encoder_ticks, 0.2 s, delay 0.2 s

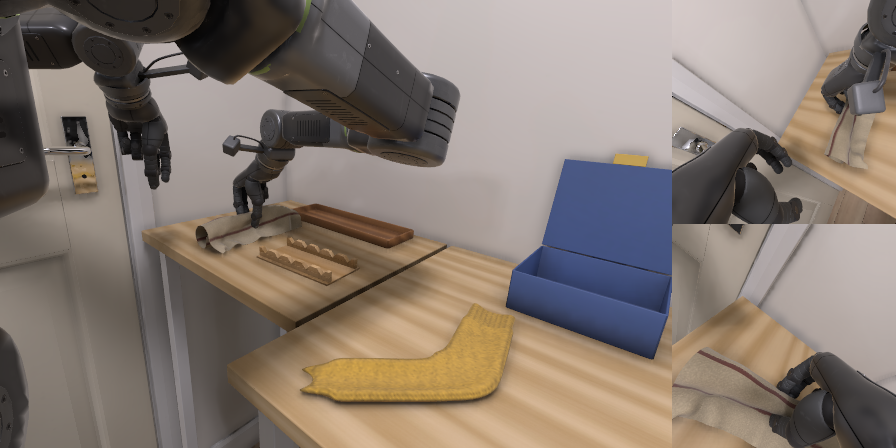R joints 57 54 -64 87 74 -49 -5, 546 -282 35, 0 0 -100, 84 54 0, 12, tips 15 31 124, 24 57 126, 6 58 125, -10 41 61, -21 40 55. L joints 85 -4 -88 94 47 -98 96, 428 -133 151, 0 0 -100, -100 -4 0, 38, tips 15 -21 124, 24 -74 126, 6 -73 126, -10 -40 66, -22 -39 59. Torso joints 327. Base. Camera -242 -285 273, 93 -22 -30, -22 -97 3
2698,2662,1314,3033,2889,1488,1990,12,15,31,124,24,57,126,6,58,125,-10,41,61,-21,40,55,3016,2006,1047,3114,2588,935,3139,38,15,-21,124,24,-74,126,6,-73,126,-10,-40,66,-22,-39,59,327,0,0,2048

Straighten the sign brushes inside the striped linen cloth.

2719,2672,1325,3053,2896,1456,2000,1,16,44,121,23,50,123,6,52,123,-10,42,58,-21,41,54,3016,2006,1047,3114,2588,935,3139,38,15,-21,124,24,-74,126,6,-73,126,-10,-40,65,-21,-39,59,327,0,0,2048
